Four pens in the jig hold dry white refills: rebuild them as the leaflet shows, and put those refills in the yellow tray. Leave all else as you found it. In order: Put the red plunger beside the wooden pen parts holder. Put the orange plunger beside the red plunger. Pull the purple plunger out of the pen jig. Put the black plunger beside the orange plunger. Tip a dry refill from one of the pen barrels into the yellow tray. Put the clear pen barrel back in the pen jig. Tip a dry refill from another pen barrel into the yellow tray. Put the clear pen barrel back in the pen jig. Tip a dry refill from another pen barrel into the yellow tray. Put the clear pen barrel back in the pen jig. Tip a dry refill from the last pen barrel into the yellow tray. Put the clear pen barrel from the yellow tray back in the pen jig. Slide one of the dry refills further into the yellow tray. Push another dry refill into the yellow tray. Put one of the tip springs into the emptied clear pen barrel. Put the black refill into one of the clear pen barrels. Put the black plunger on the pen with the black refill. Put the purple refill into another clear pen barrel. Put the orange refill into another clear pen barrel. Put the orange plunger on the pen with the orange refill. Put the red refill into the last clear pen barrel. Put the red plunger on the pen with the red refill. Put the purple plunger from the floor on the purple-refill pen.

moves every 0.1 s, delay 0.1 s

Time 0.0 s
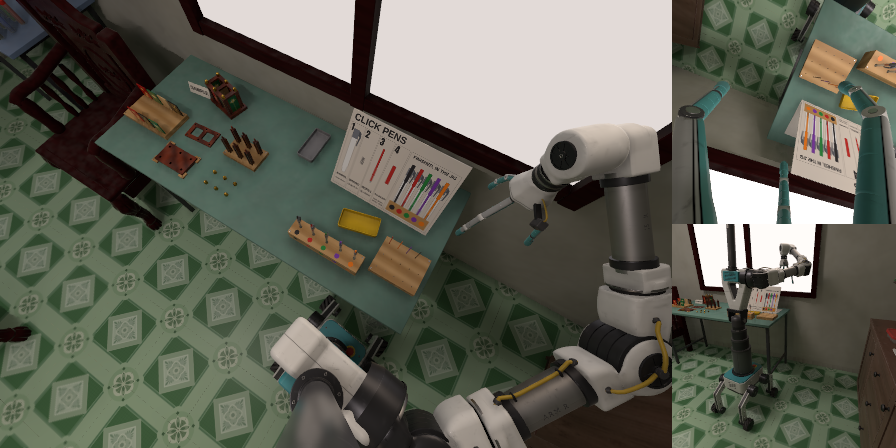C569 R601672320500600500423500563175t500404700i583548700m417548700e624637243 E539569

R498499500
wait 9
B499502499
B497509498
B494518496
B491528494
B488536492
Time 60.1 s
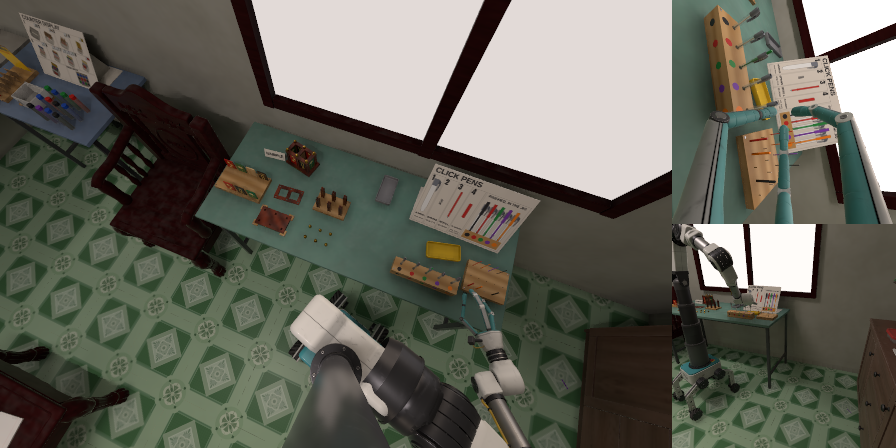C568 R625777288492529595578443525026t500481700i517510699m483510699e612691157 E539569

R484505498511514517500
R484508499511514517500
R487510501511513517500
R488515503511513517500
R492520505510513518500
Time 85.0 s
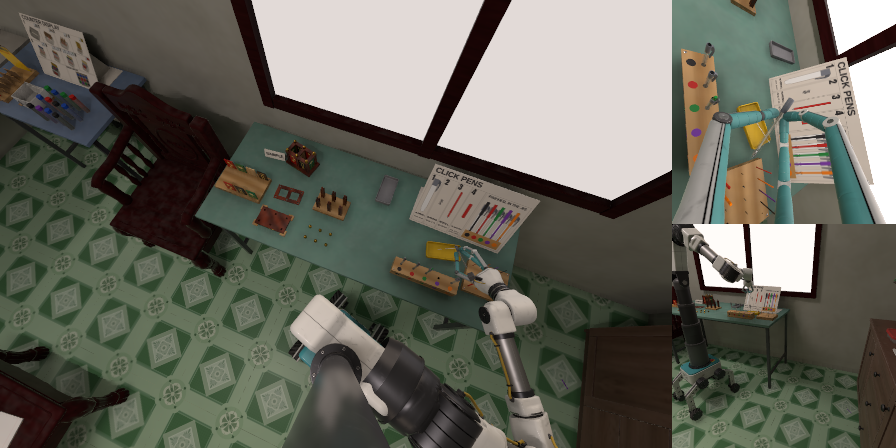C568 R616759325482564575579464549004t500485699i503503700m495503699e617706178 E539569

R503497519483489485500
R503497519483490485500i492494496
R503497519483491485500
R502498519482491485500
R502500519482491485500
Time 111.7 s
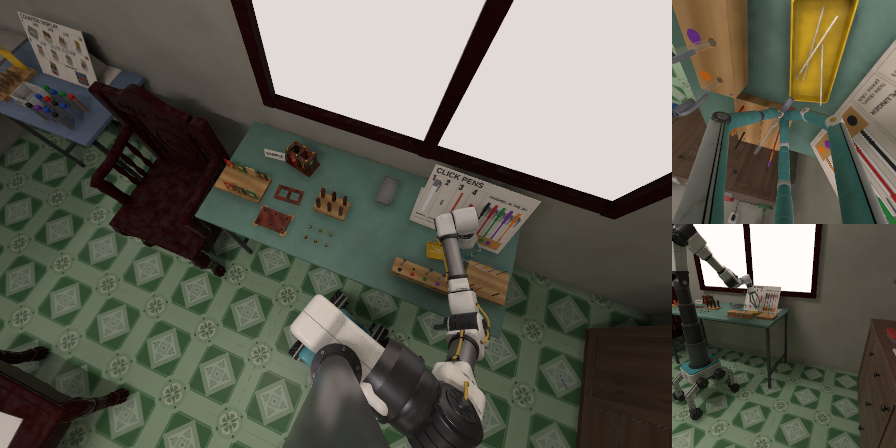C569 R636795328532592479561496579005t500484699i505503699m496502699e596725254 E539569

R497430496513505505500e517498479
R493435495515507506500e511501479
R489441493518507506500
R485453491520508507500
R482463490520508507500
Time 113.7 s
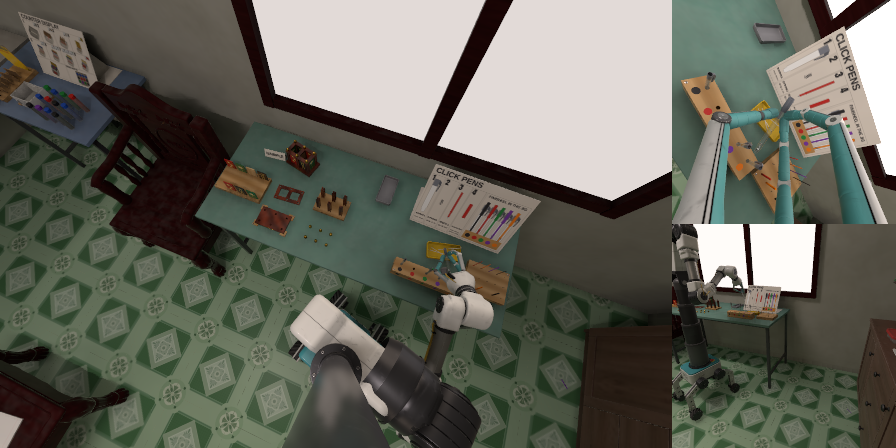C569 R603758320510565576594469514005t500484699i505503699m496502699e557746194 E539569

R473501489522509507500
R473502490521509506500
R474505491521509506500
R476510492521508506500
R478514492522508507500
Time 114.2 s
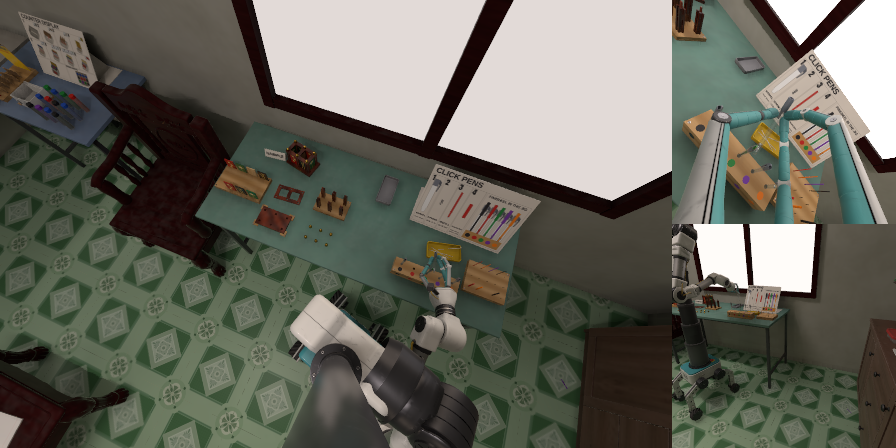C569 R593757317515540591597477494005t500484699i505503699m496502699e531740179 E539569

R481521493522508507500
R484527495522508507500
R487535497521508507500
R492541498519508507500
R497540497515507505500
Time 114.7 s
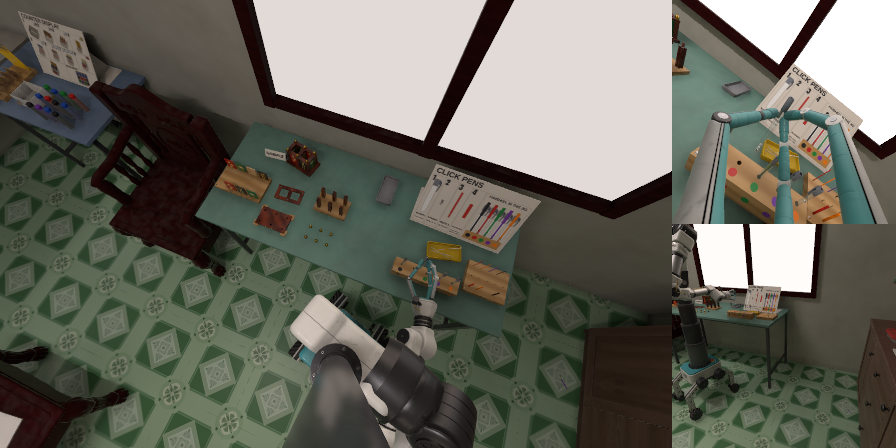C569 R586766315523511597597492478005t500484699i505503699m496502699e530733166 E539569

R500533498511505504500
R500520499
R499510500503501501500
hold
R499500501
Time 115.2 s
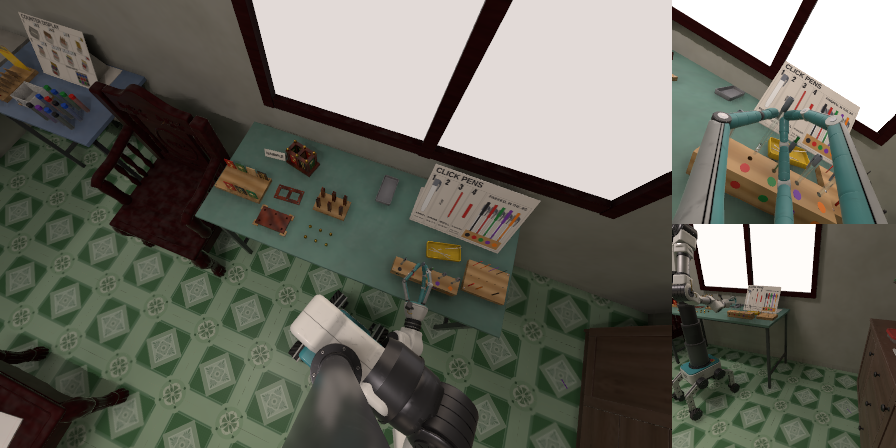C569 R586777314528500596596500472005t500484699i505503699m496502699e549734165 E539569

hold
hold
hold
hold
R500499502
hold
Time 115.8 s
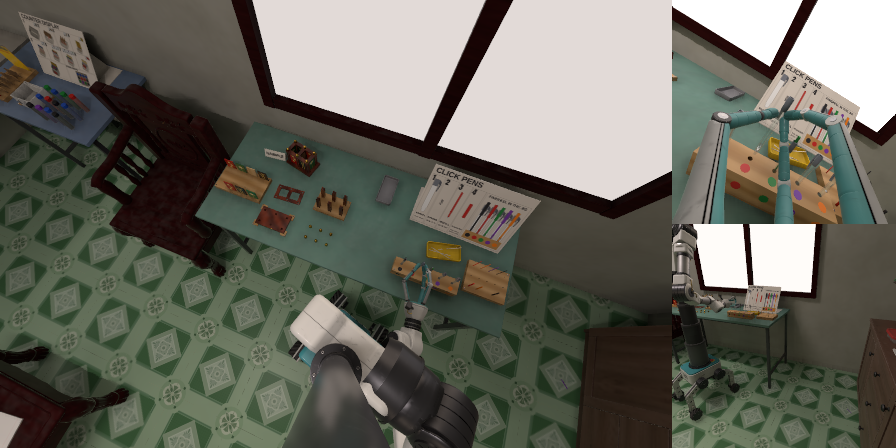C568 R586777315528500596596500472005t500484699i505503699m496502699e550734165 E539569

hold
hold
hold
R499500503497500500500
R498502506495500500500
R498503509493500501500
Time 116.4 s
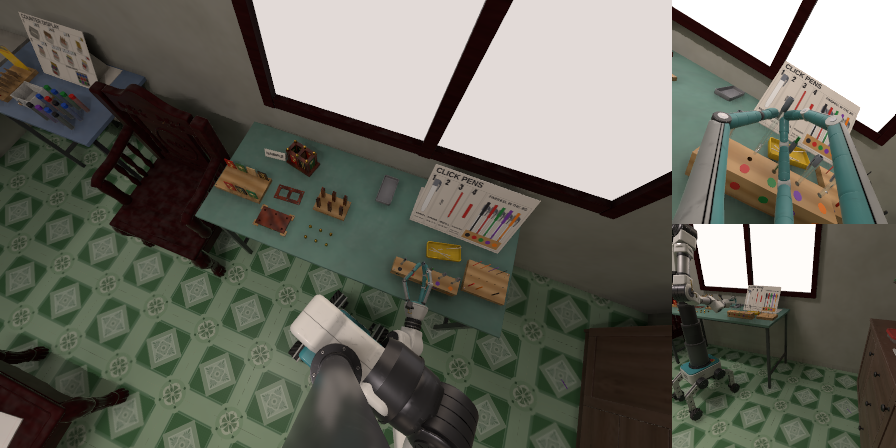C568 R586777315528501596596500472005t500484699i505503699m496502699e549735166 E539569

R498505508492500501500
R499507506493500501500
R499509503
R500511501
R500511500
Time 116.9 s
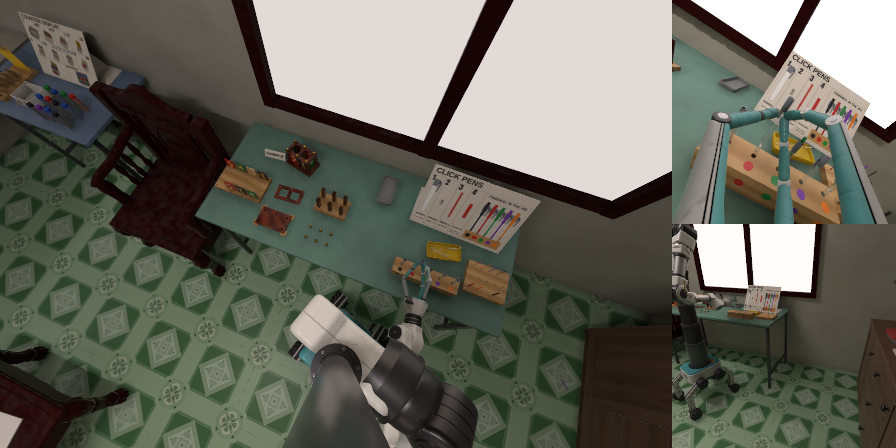C569 R586780318528510595596498472005t500484699i505503699m496502699e538736169 E539569

R500508500
hold
hold
hold
R499506501
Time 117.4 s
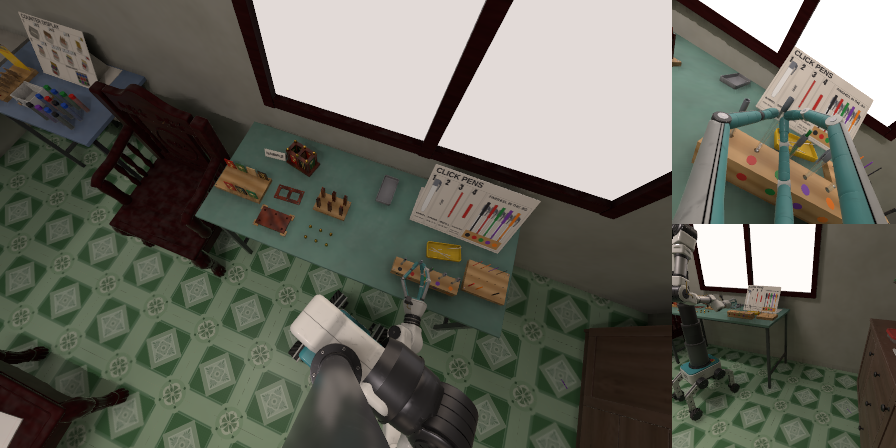C569 R586783317528510595596498472005t500484699i505503699m496502699e540737169 E539569

R499513501
R500520501
R500522501
R500521501
R500517501t500504499i495497498m505497498
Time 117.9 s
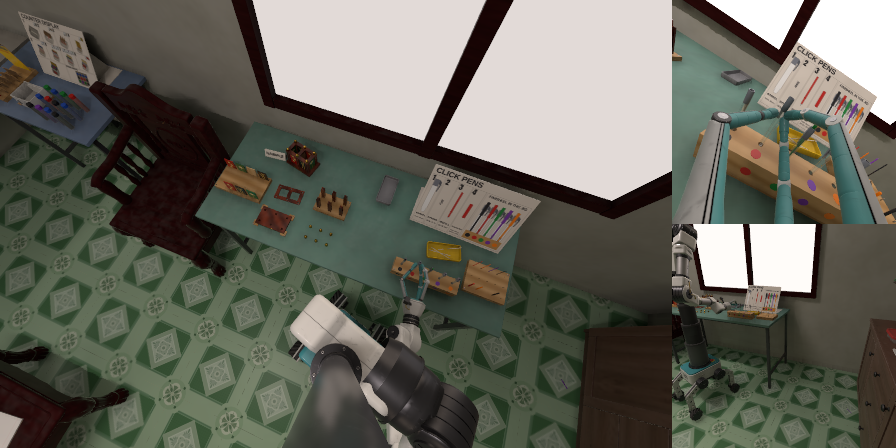C569 R586789318528510595596498472005t500484699i505503699m496502699e545737171 E539569

Rt500501500i498499500m502499500
R499504500t500499500i501500500m499500500
Rt500499500i501501500m499500500
Rt500498499i502501499m498501499
Rt500498500i502501500
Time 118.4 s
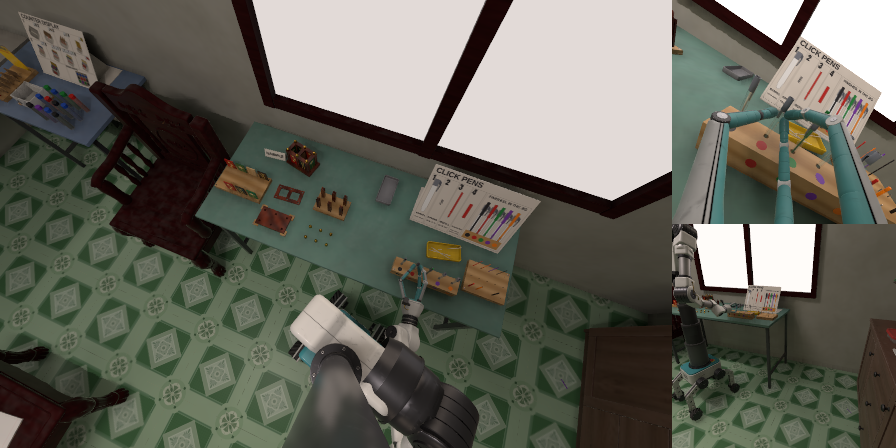C569 R586794318528510595596498472008t500482699i507504699m495503700e549738172 E539569

Rt500496500i505503500m494503500
Ri507504500m491505500
Rt500499500i506504500
Rt500502500
R499499500t500503500m498501500
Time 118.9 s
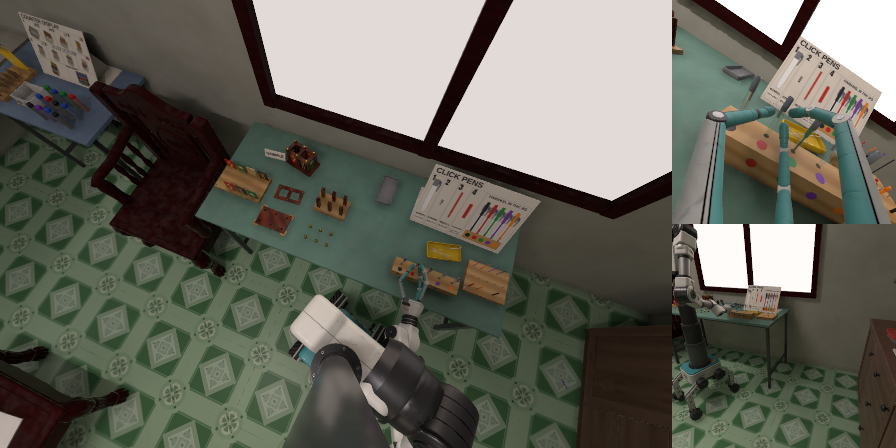C569 R586794318528511595596498472023t500478699i514508699m486508699e549738172 E539569

R497498493t500503500
R492498485501500500500
R480499483503500499500
R468500488506500499500i501500500
R461501503508500499500
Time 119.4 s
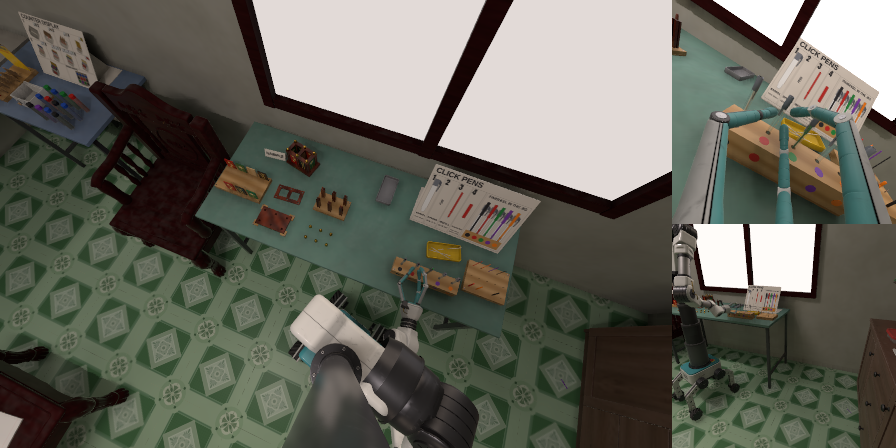C569 R584793314528510596596499472023t500482699i515509699m484509699e549737169 E539569

R464502517508500499500
R477501525506500499500
R491501526
R500500521
R503499516
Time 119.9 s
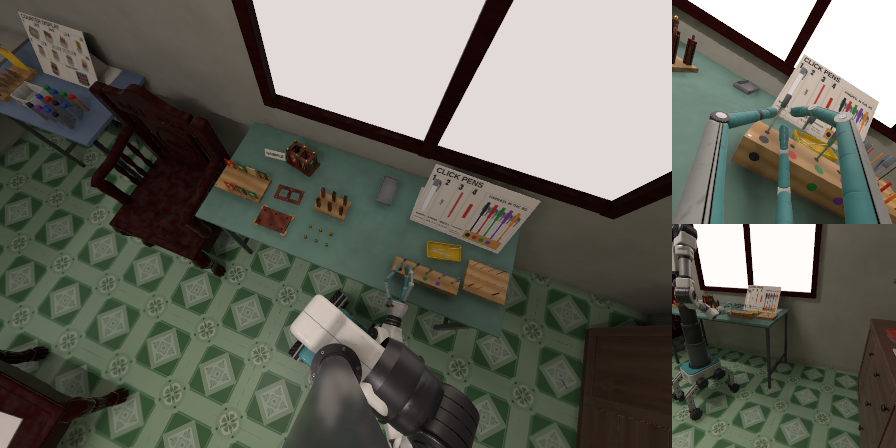C569 R572793319528500596596500472023t500482699i516509699m484509699e548740175 E539569

R502500509
hold
hold
hold
hold
hold
